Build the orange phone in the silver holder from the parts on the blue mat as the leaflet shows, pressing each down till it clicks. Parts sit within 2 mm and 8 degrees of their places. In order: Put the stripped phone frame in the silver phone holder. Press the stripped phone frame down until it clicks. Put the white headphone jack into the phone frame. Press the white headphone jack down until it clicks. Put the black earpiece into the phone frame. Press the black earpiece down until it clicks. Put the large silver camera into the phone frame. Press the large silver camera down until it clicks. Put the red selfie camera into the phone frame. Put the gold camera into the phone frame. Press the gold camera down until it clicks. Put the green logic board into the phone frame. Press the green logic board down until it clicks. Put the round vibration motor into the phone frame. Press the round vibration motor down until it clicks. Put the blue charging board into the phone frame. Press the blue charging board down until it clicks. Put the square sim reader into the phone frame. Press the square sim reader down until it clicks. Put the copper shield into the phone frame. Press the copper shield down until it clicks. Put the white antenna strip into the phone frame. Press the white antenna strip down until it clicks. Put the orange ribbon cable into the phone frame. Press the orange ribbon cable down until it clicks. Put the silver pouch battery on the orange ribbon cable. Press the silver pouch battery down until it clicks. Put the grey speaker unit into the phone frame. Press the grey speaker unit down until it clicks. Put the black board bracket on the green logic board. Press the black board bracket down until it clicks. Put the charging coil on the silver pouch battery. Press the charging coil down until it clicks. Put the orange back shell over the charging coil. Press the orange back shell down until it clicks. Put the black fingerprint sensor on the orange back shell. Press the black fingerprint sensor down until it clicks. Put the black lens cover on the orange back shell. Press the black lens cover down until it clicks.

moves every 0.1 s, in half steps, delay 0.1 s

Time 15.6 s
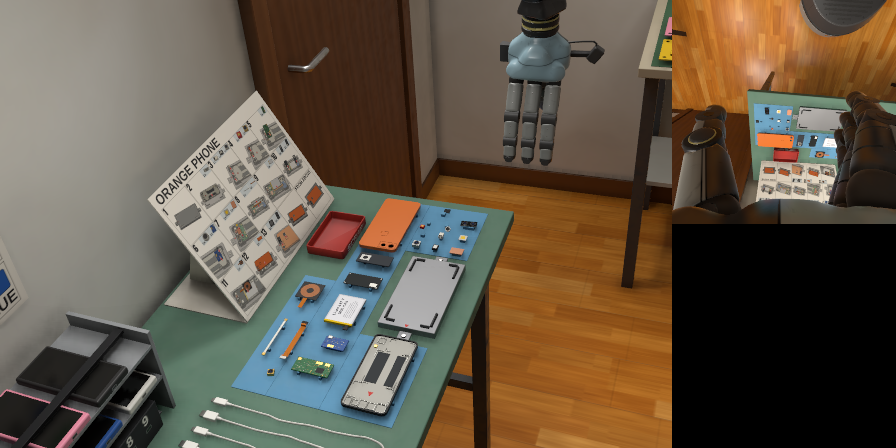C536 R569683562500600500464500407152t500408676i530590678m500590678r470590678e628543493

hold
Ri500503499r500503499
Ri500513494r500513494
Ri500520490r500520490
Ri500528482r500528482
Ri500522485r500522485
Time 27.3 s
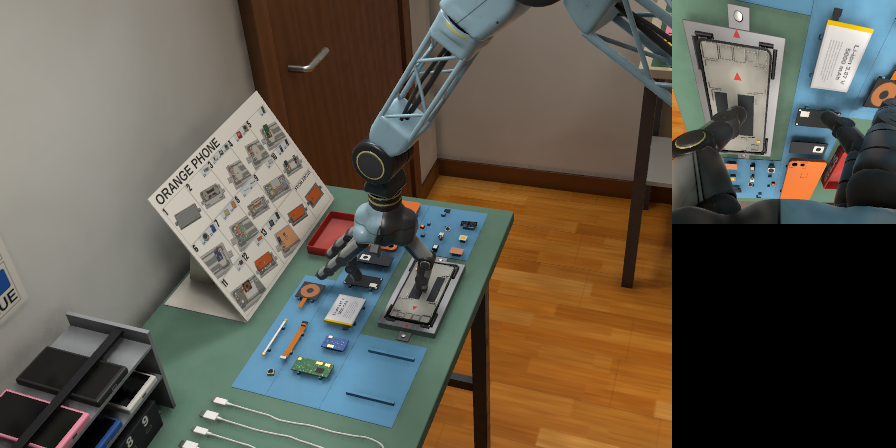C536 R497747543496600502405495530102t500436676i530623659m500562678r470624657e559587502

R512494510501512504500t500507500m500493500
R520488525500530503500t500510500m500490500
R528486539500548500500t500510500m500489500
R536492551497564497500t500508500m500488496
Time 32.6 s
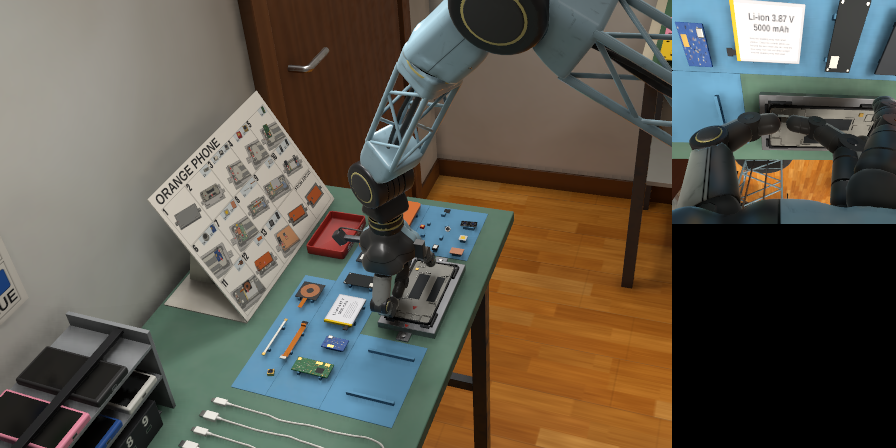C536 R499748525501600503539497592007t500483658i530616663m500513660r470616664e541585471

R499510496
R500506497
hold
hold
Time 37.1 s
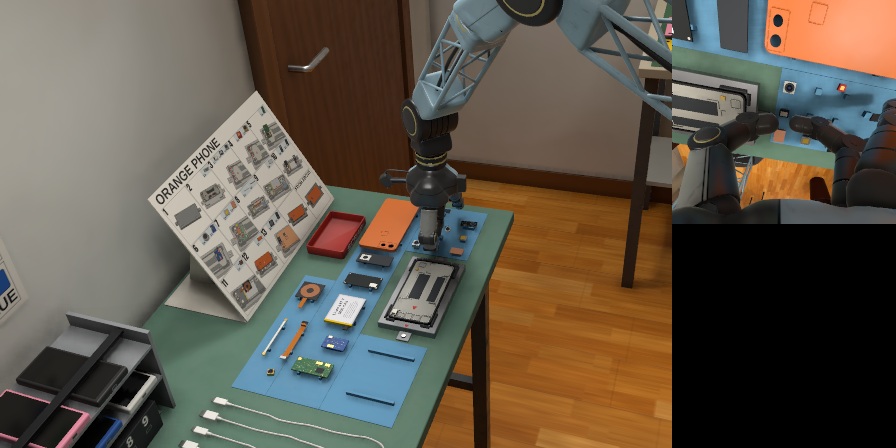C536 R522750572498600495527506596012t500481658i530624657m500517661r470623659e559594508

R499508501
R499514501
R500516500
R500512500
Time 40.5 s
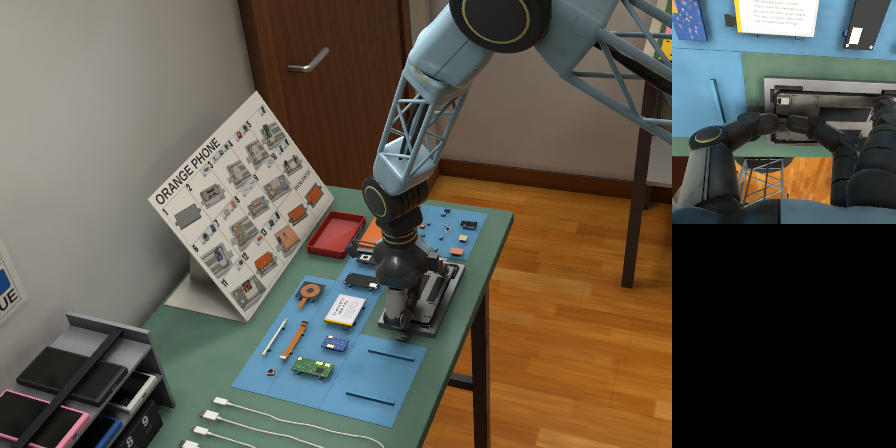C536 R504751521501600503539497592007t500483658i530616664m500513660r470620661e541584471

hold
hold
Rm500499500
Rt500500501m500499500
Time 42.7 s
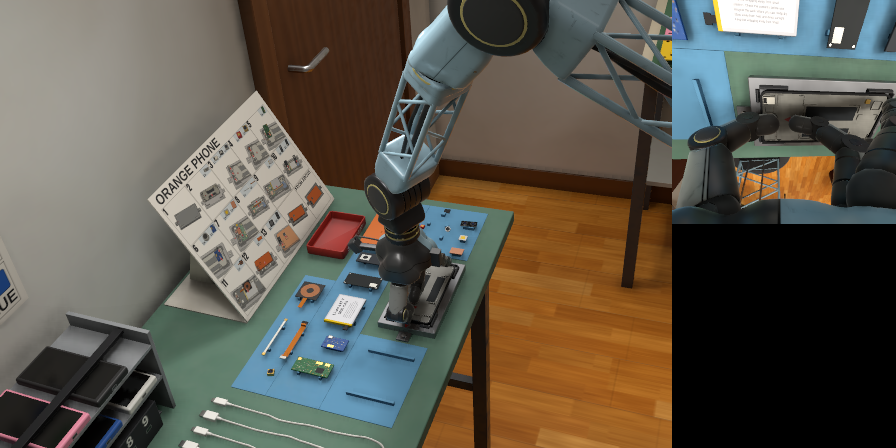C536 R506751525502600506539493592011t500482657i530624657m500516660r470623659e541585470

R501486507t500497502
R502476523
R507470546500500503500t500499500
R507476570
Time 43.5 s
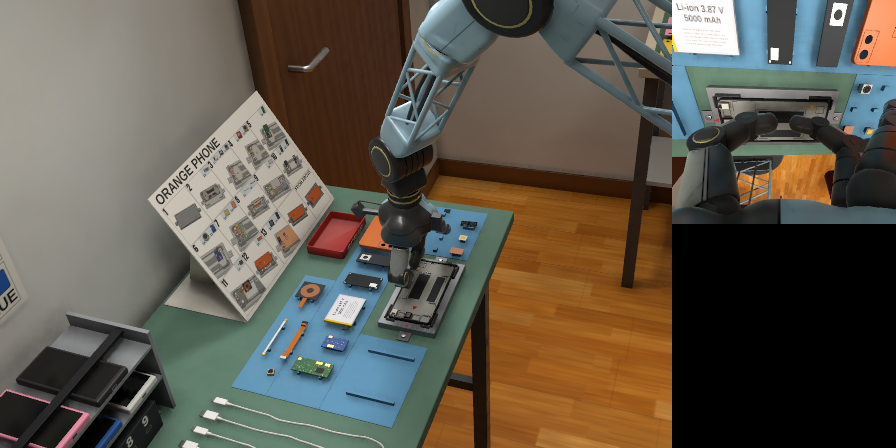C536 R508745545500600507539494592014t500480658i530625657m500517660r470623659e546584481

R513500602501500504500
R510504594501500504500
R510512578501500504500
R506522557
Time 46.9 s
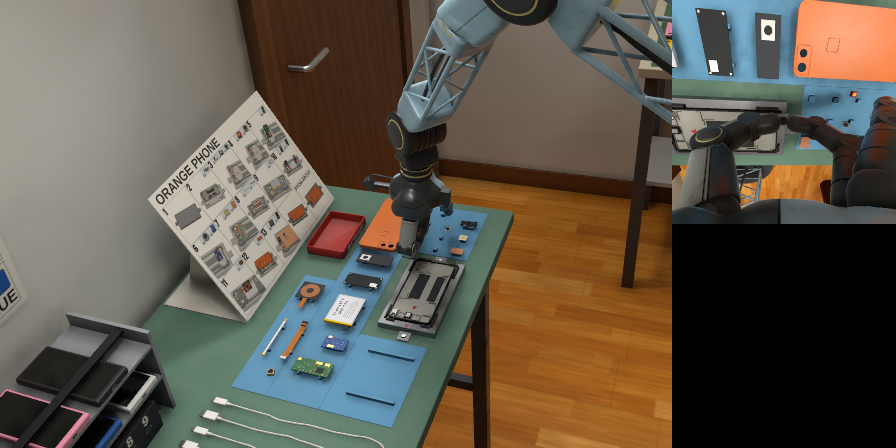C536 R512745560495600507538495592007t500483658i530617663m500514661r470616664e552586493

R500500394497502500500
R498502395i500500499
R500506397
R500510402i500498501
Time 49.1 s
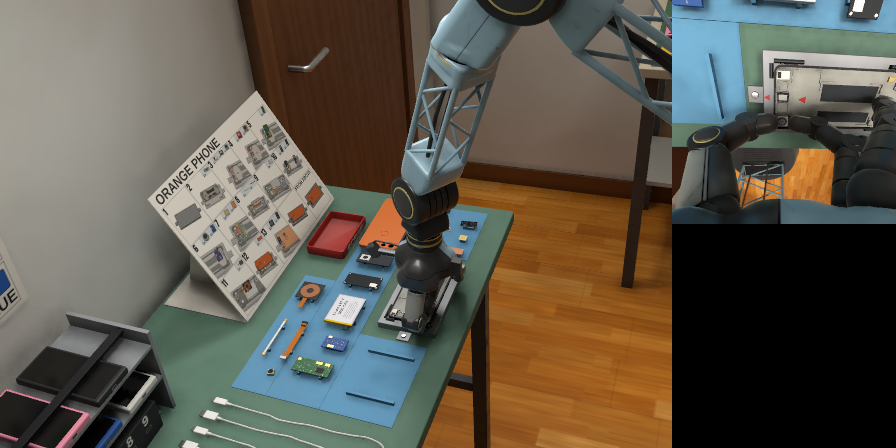C536 R511751519495600505539497592012t500480658i530616664m500515660r470615664e547579475

R499490499503500500500i500507495r500507494
R504490507504500499500i500506495r500506495
R513496523506500497500i500504496r500503497
R514504527r500505496
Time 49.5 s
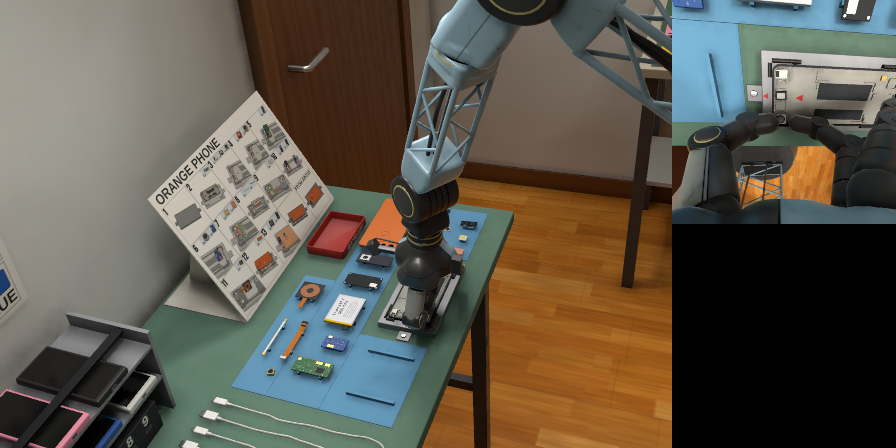C536 R512750519495600507539495592012t500481658i530623658m500516661r470620661e547578473

R508510514501500499500i500503497r500505496
R501512501i500503497r500505496
Ri500503497
Rt500499501r500501499
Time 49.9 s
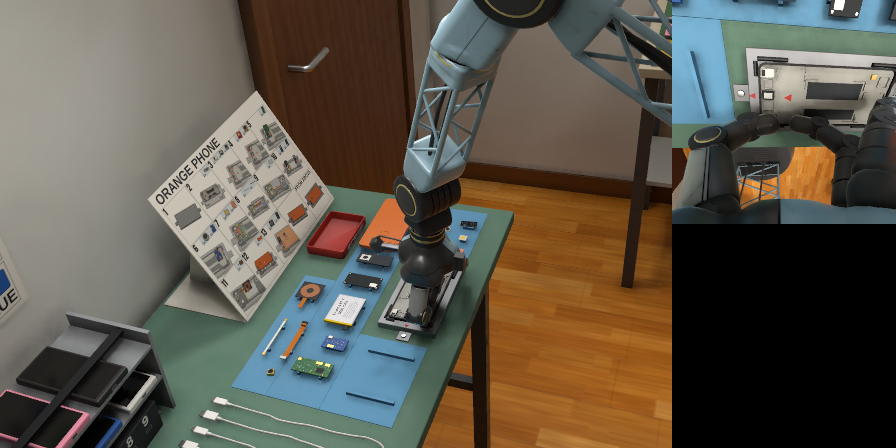C536 R513751523496600509539494592011t500482657i530620662m500517661r470624658e547579474

Ri500506495
Rt500498502
R501498504t500498501m500499499
R501486507t500499501i500502498m500497499r500498502
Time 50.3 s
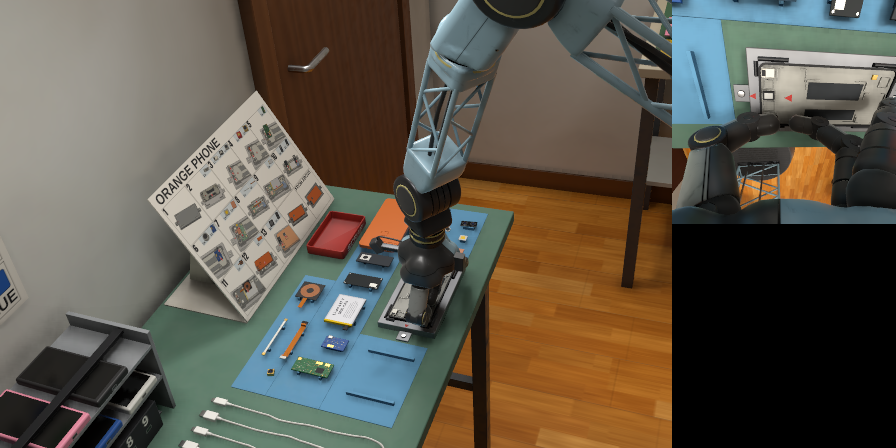C536 R513751523496600509539494592011t500482657i530623659m500517660r470625657e547579474

R500476524i500498502r500496503
R499470550499502496500t500501500i500497503r500496504
R503474579497502494500i500502498m500500501r500502498e507506529
R502484602497502494500i500502498m500499500r500502498
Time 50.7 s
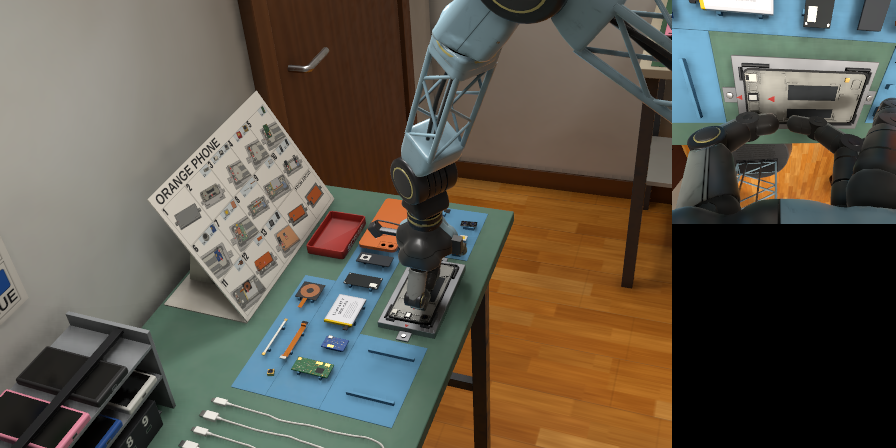C536 R514746530498600508540493592009t500482657i530622660m500514660r470621660e548578474

R504492616497504494500t500501500i500504497m500501500r500503497
R502500618496504496500i500504496
R502502618496502496500i500503497
R504502622497502494500i500501499
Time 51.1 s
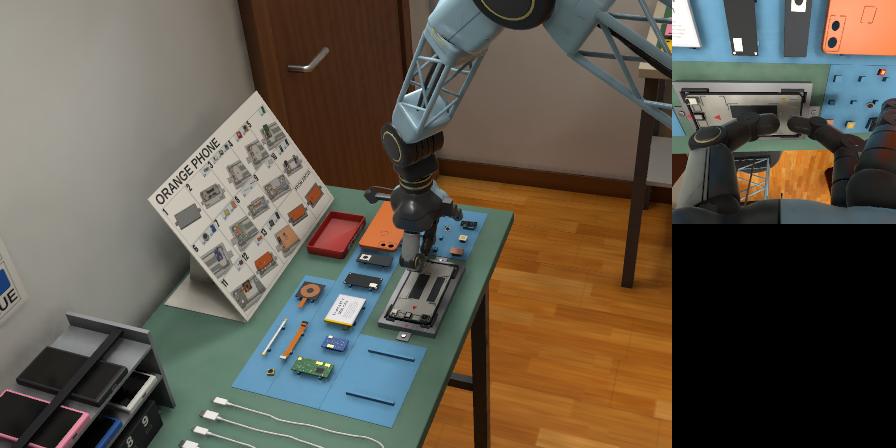C536 R514744552502600506541494591009t500482657i530624658m500514660r470624657e549584486

R501502622497502494500
R502502618499502496500
R506504606499504496500
R504512586
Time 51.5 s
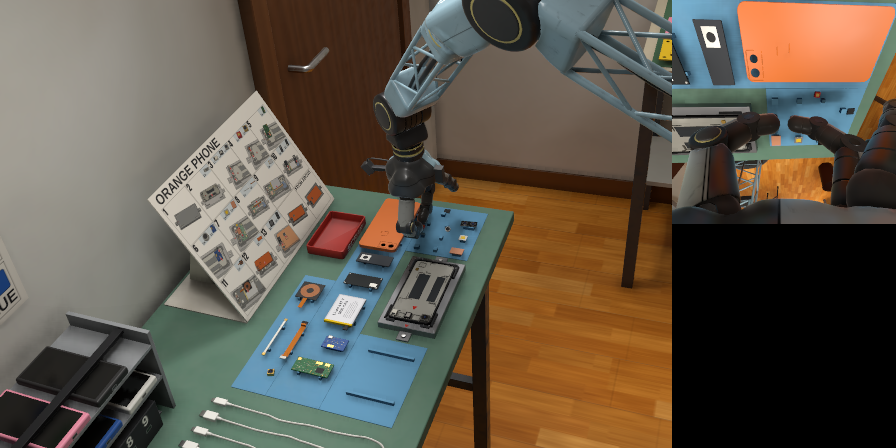C536 R515745581507600503543495590009t500483657i530625657m500515660r470624657e549598500

R499520561499502499500
R501526537
R501522518
hold
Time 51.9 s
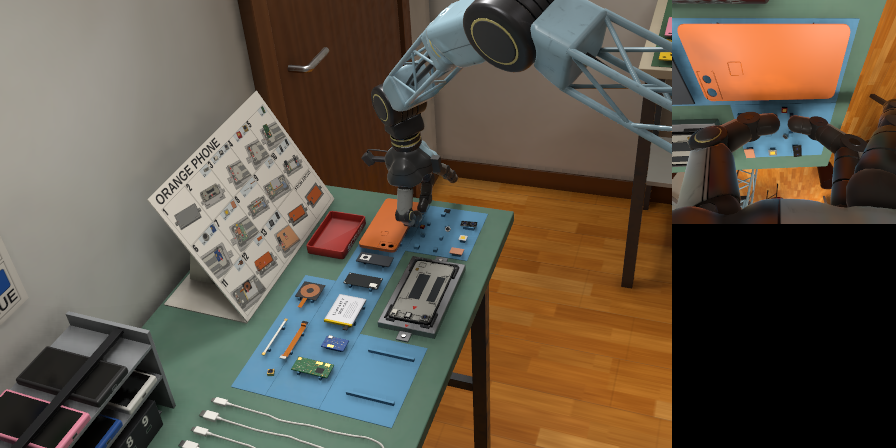C536 R516749593509600501544496590009t500483657i530625657m500515660r470625657e550610509

R499502499
hold
hold
R500514500
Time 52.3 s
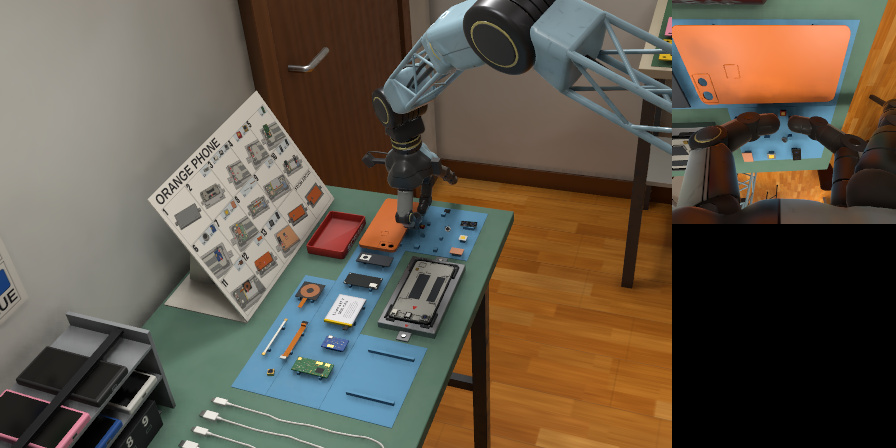C536 R515750593508600501544495590009t500483657i530625657m500515660r470625657e550611510

R503528500
R503528500
R503516500
R501508499
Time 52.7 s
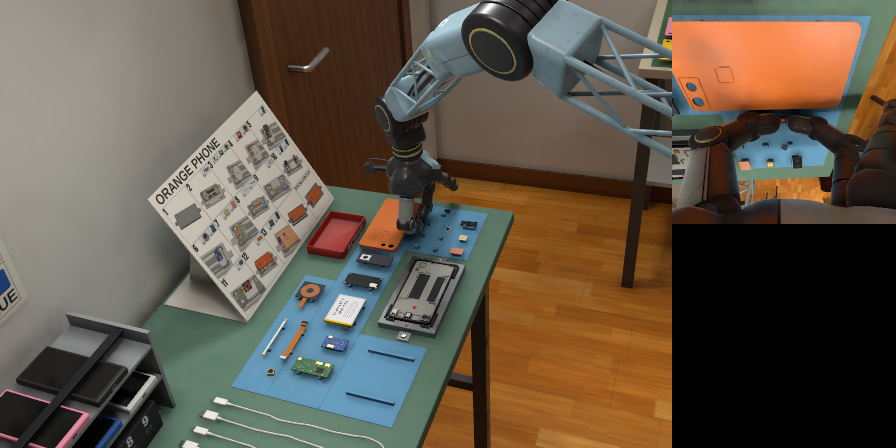C536 R516755593508600501544495590009t500483657i530625657m500515660r470625657e550614511

R501504499
R501502501
hold
R500500500
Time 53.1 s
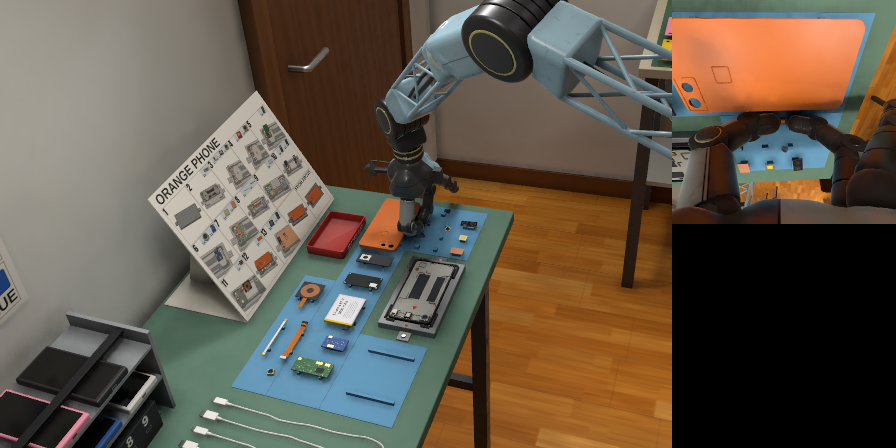C536 R516756593508600501544495590009t500483657i530625657m500515660r470625657e550614511

hold
Rt500501500m500499500
Rt500505500m500495500
hold
Rm500495500
Rt500504500m500495500
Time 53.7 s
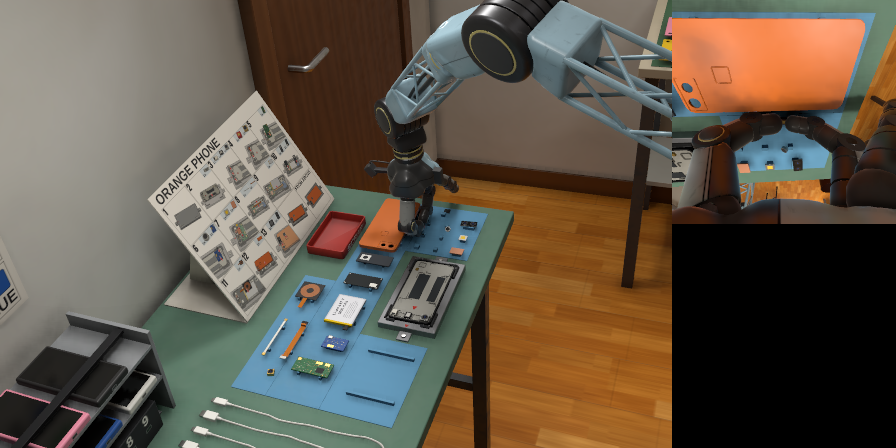C536 R516756593508600502544495590002t500486658i530625657m500511660r470625657e550615511

Rt500500499i500498501m500498499r500499502
R500500500t500500499i500495504r500495504
R500492497i500494505r500493506
R499478493r500496503
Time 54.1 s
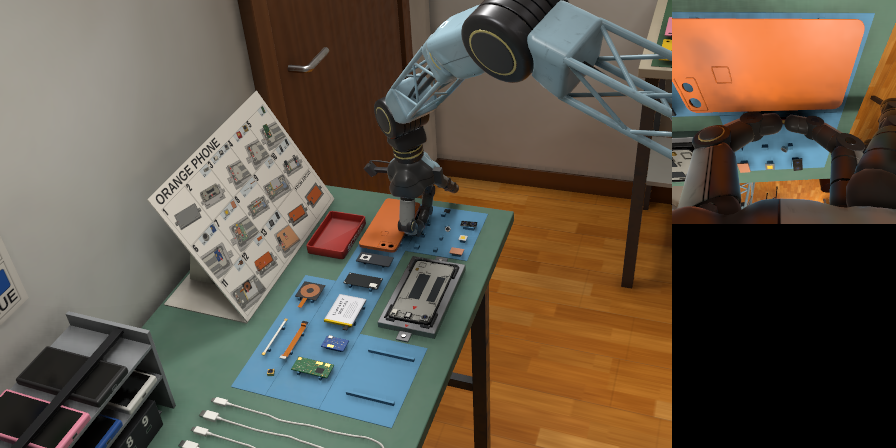C536 R516756593508600501544495590002t500486658i530622659m500511660r470621660e550614511

R494462476500498500500t500501499i500496504m500498499
R489456453
R485460424
R484472403500498497500i500501499r500505496
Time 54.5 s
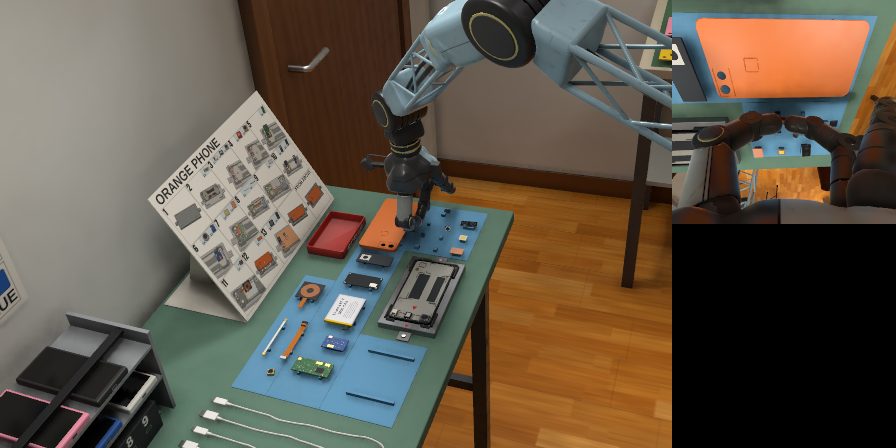C536 R514748586508600502543495590002t500485658i530618663m500511660r470615665e550607506

R480484393500496497500
R476494391
R476500389499498499500i500499500r500503497
R476502389
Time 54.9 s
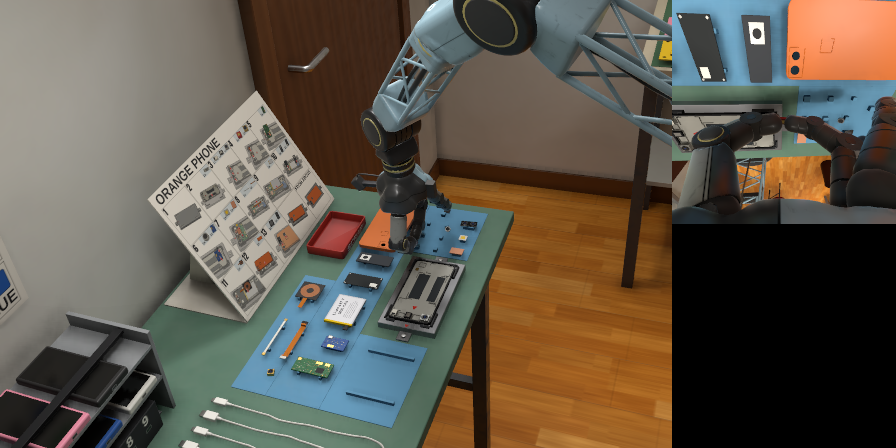C536 R510745563508600503542494591002t500485658i530619662m500511660r470617664e545595492

R475500390500498500500i500497502
R475500393500496500500
R476504394
R477508399499498499500
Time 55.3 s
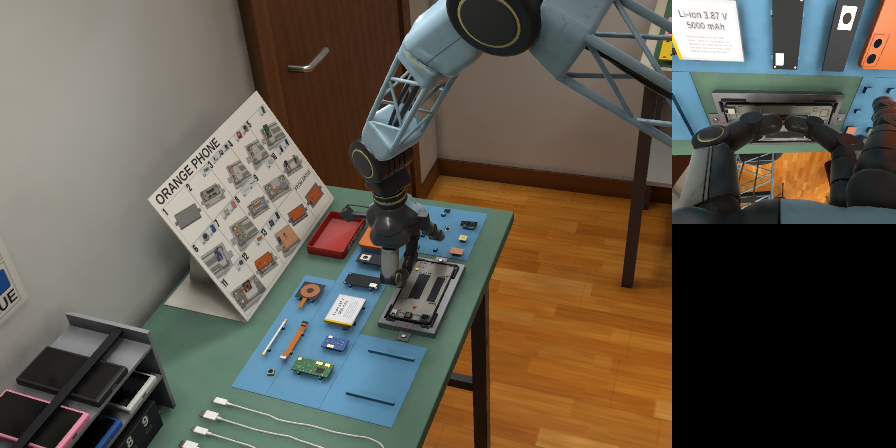C536 R504745539508600503539494592002t500485658i530616664m500511660r470614666e542588477

R483516420
R489522447
R494520473
R498514489497498500500
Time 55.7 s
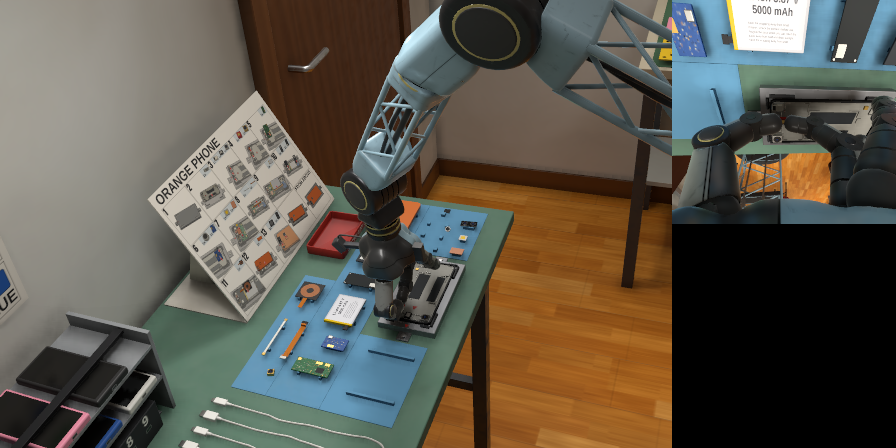C536 R501748524509600503539494592002t500485658i530615664m500511660r470614666e538587467

R500510497
R500508500
hold
hold
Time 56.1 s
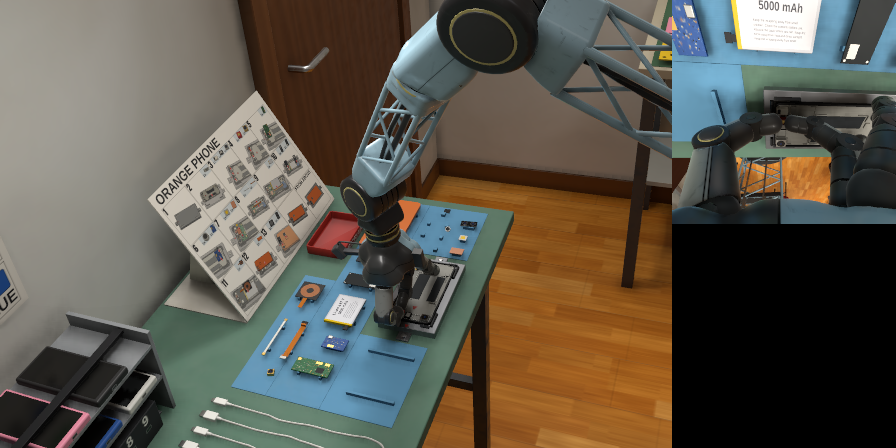C536 R501751523509600502538495592002t500485657i530615664m500511660r470614666e537589468

hold
hold
Rt500501500m500499499r500503498
Rt500501500m500499500r500501500
R500498500t500499500m500501500
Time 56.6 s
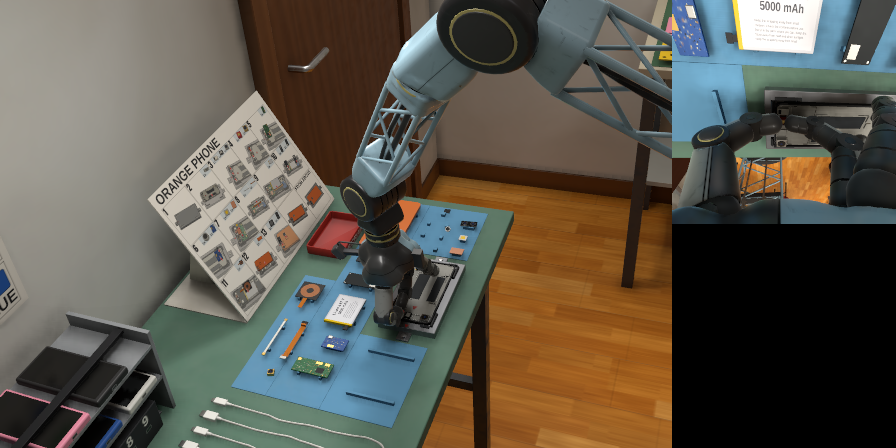C536 R501751523509600502538495592002t500486657i530615664m500511660r470614666e537589468

R500494500503500500500
R505492506t500498500m500502500
R515496519t500499500i500504497m500502500r500505496
R516506523501500499500i500507495m500502500r500508494
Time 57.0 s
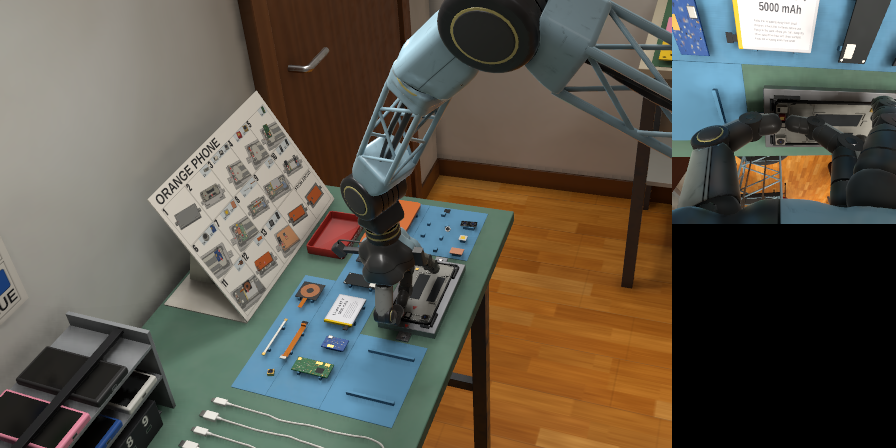C536 R501750523509600503538494592004t500484658i530615664m500512660r470614666e538588467

R509512513i500507494r500508493
R501510501i500505496r500506495
R500506500t500500501
Rr500502498
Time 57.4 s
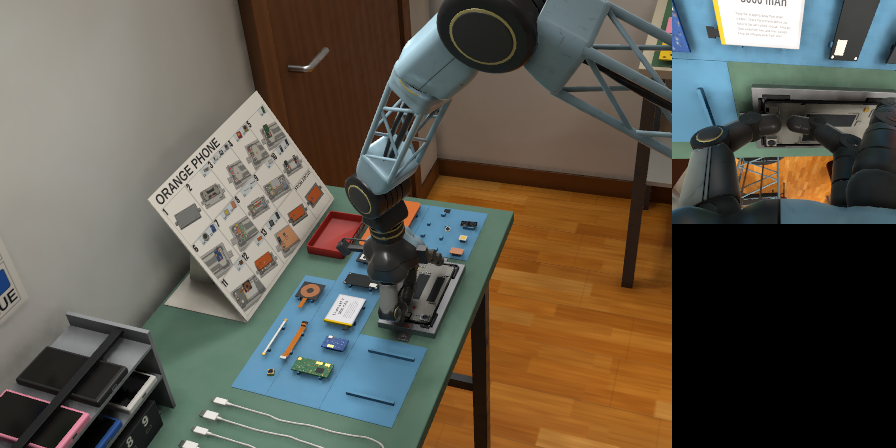C536 R503751526509600504538493592005t500485656i530621660m500513660r470623659e538589469

Ri500502498
Rt500499502
R499498501t500496503i500501499m500503500
R494486500t500495503i500503497
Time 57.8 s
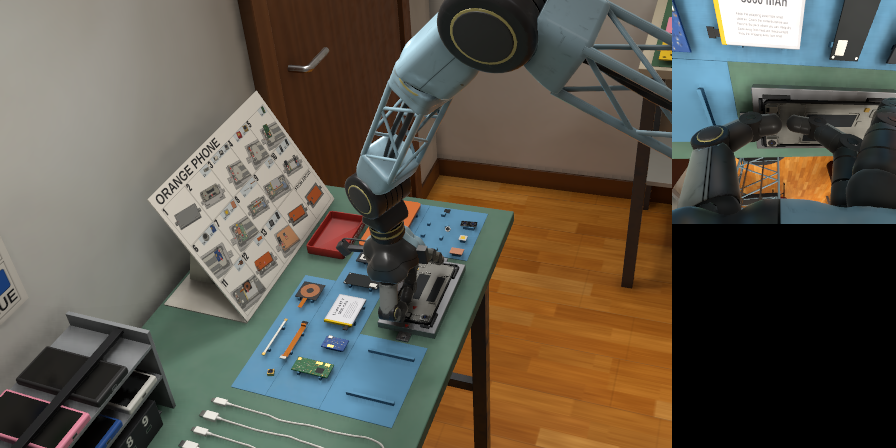C536 R503751526509600503538493592005t500485657i530622660m500514660r470623658e538589469

R478476491500496500500t500495502m500502500
R456468478500492503500t500498500
R431474466500490503500t500500499r500501500
R414484457500488503500i500504496
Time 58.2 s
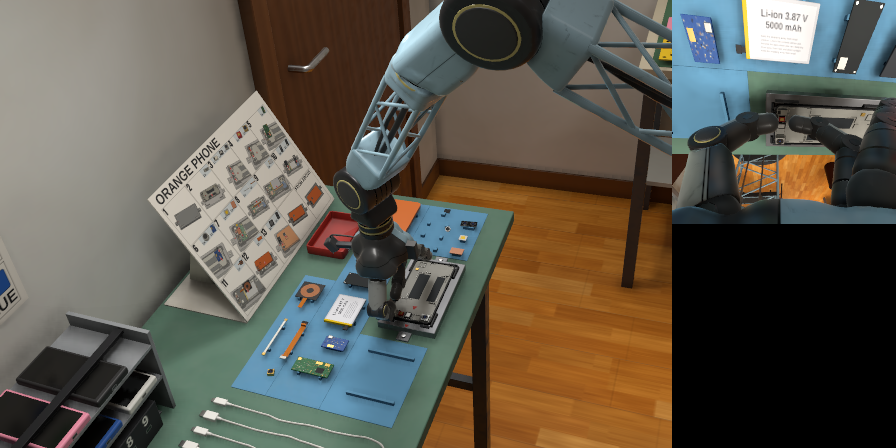C536 R496746523508600504535494594012t500481659i530622660m500516660r470624658e538587466

R403494451500484503500
R402496449498484504500
R399496449498484504500
R399498452498486504500i500503497
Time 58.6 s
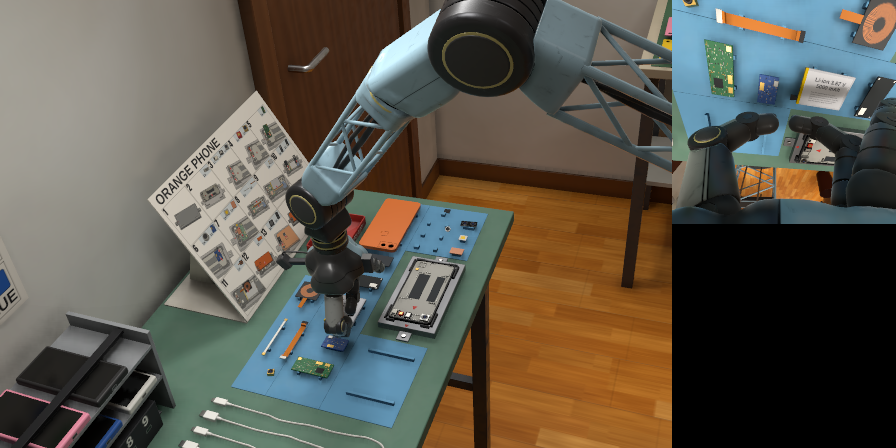C536 R478744514506600504525495597011t500481658i530622659m500516660r470624657e533591459

R399504452498486504500
R401504452500484506500i500504496
R410506455498486507500
R424514462498488504500
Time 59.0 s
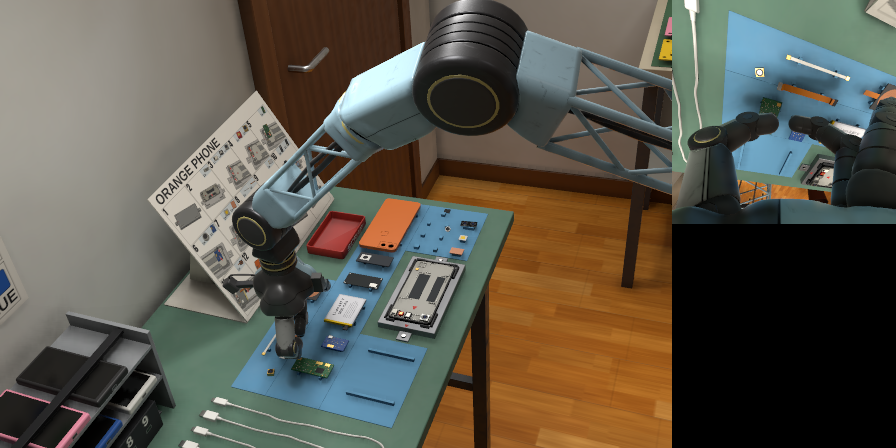C536 R453745502502600504513496599011t500481658i530622660m500516660r470624657e528600454

R446522474498492504500i500503497
R467526485500496503500
R485518492500498503500
R496508498
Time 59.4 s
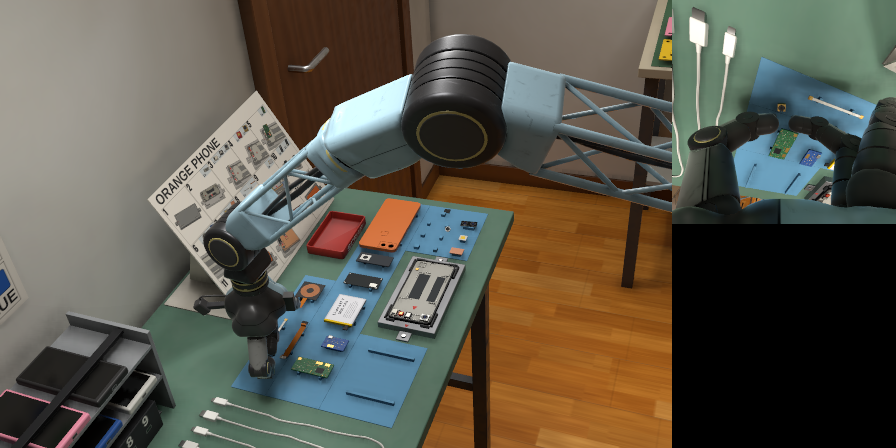C536 R442749497501600503507497600011t500481658i530621660m500516660r470624657e524609452

R500502500499500501500i500503497
hold
hold
R499514501i500503497
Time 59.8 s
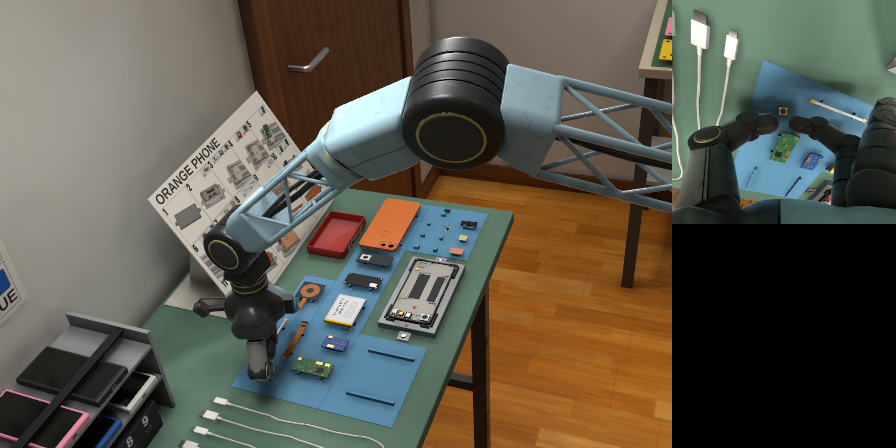C536 R442750496500600502507498600011t500481658i530620661m500516660r470624657e523610453

R499528501500502500500
R499528501i500503497
R497514500i500503497
R500506500i500503497
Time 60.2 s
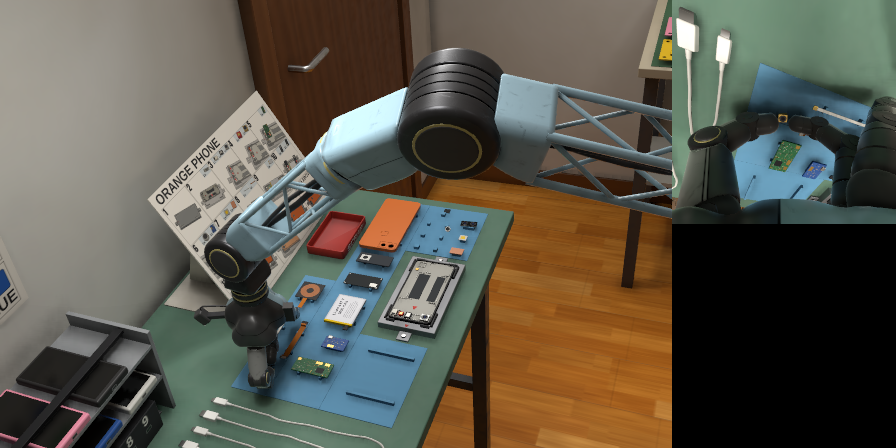C536 R442755497500600502508498600011t500481658i530618663m500516660r470624657e522613453

R500506500i500503497
hold
Ri500505496
Ri500506495
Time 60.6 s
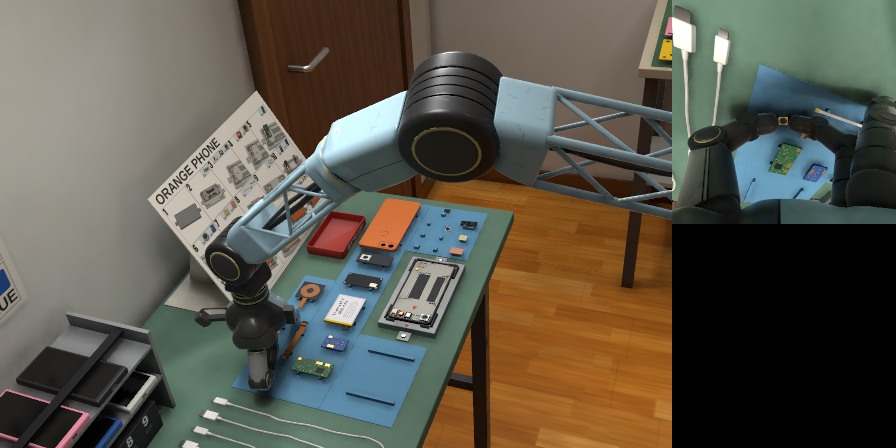C536 R442756496500600502508498600011t500481658i530615665m500516660r470624657e522614453

hold
Rt500502500i500507494m500498500
Rt500505500m500495500
Rm500495500
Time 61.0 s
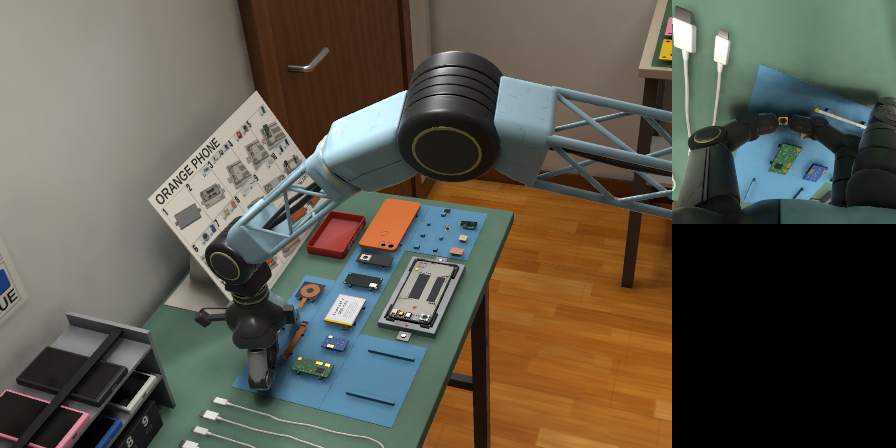C536 R442756496500600502508498600010t500482658i530621661m500515660r470624657e522614453

Rt500505500m500495500
Rt500499500m500498500
R500500500t500500499i500499501m500497498r500498502
R500500500i500497502r500496503
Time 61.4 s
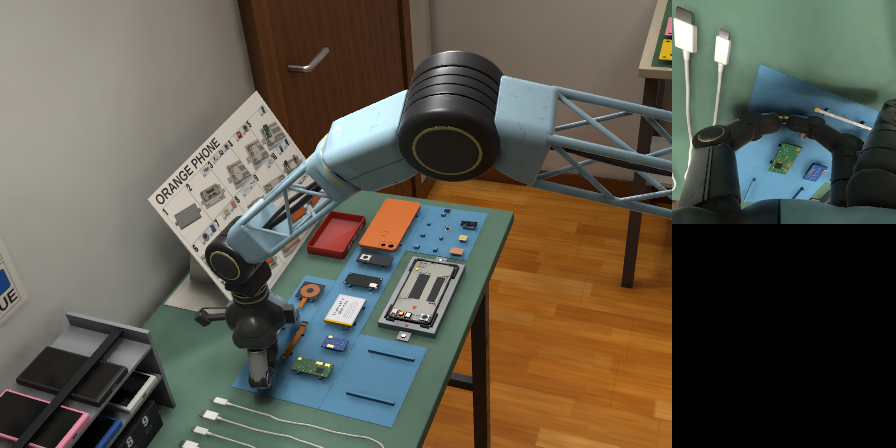C536 R442755496500600502508498600004t500485659i530625657m500512661r470624657e522614453

R501490499t500502498i500496503m500497498
R507478502500502500500i500497503r500497503
R526464511500506500500i500495504r500496503
R550458519500508500500t500502499i500495504r500495504
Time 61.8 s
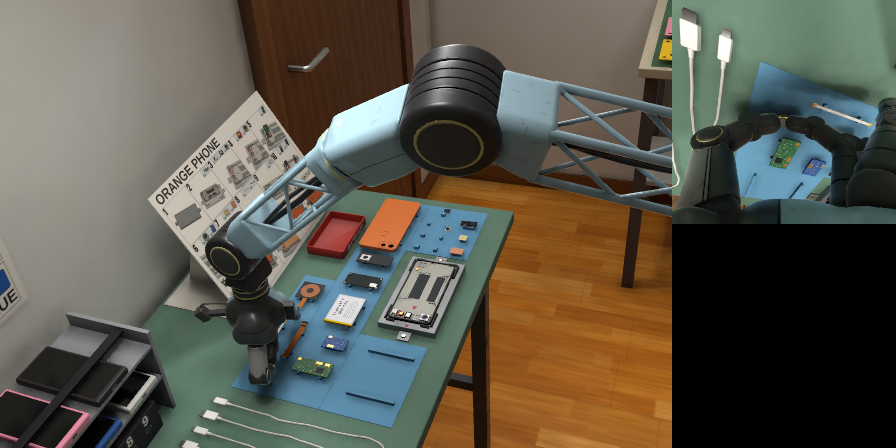C536 R443752497500600502509498600005t500484658i530621660m500512660r470621660e523612453

R581458532500512500500
R610470540501516499500
R621484546501516499500
R623494544501516499500
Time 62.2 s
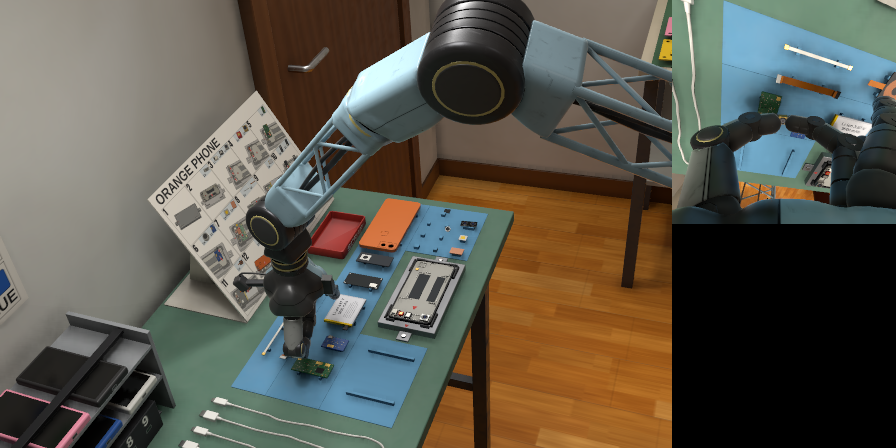C536 R462745504500600503519497598005t500484658i530616664m500512660r470616664e529597454

R623498544500516497500
R624502546500516497500
R623506544499516499500
R617512539499516499500
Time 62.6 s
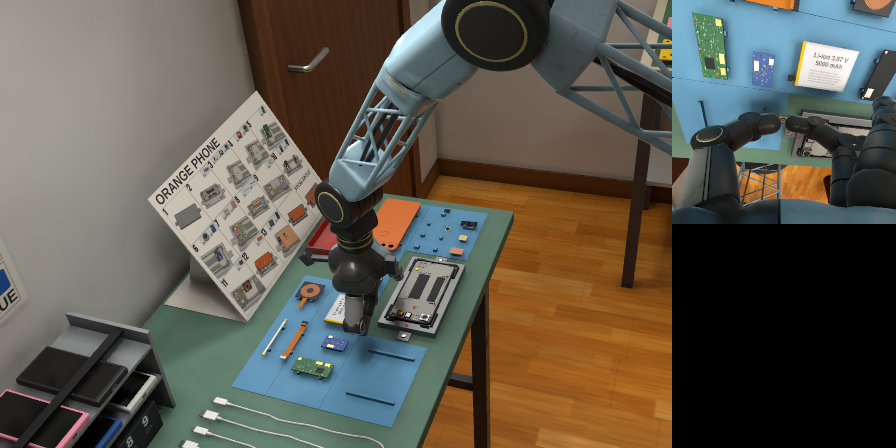C536 R489745514500600504531496595005t500484658i530616664m500512660r470616664e538585461

R592520529501512499500
R562528519501508499500
R531524510
R511518503500502497500
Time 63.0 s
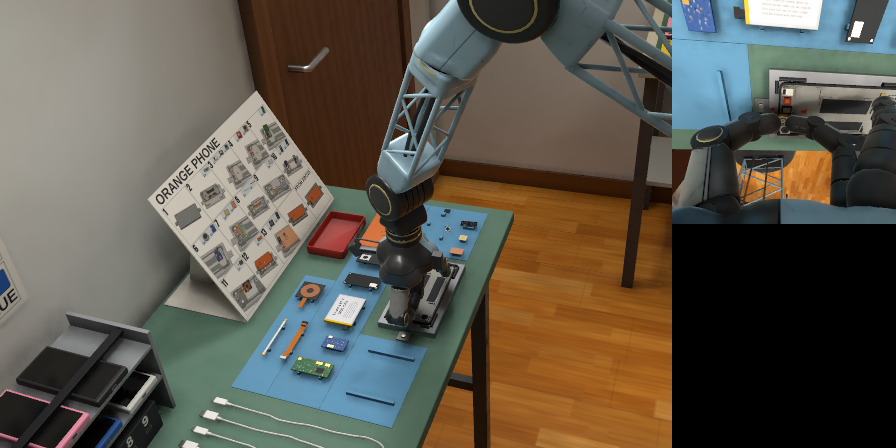C536 R507750520501600504539496592005t500484658i530616664m500512660r470616664e543581470

R503510500
hold
R500502500
hold
